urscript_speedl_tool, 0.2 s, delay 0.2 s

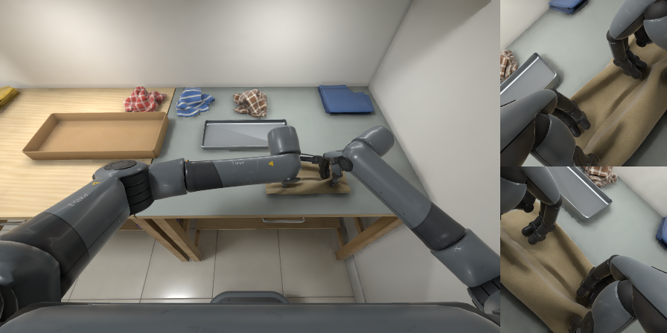R 263 603 382, 0 95 -30, -19 30 94, 30, tips 17 25 123, 26 71 125, 6 71 124, -13 41 62. L 117 602 383, 0 95 -31, -19 -30 -93, 35, tips 17 -21 124, 26 -73 125, 6 -73 125, -13 -41 66. Base. Head 0 54. Camera 629, 0 81 58, 100 0 0

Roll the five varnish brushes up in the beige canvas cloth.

speedl(in_tool([-0.003, 0.022, -0.008, -0.21, -0.04, 0.00]), a=5) # right
rq_move(140) # right
set_thumb([0.000, -0.010, 0.000]) # right
set_index([-0.001, 0.010, 0.000]) # right
set_middle([0.000, 0.006, 0.000]) # right
set_ring([0.000, 0.000, 0.000]) # right
speedl(in_tool([-0.008, -0.022, -0.009, 0.21, -0.04, 0.00]), a=5) # left
rq_move(140) # left
set_thumb([0.000, 0.006, 0.000]) # left
set_index([0.001, -0.008, 0.000]) # left
set_middle([0.000, -0.005, 0.000]) # left
set_ring([0.000, 0.000, 0.000]) # left
set_base([0.000, 0.000, 0.00])
set_head([0.00, 0.00])
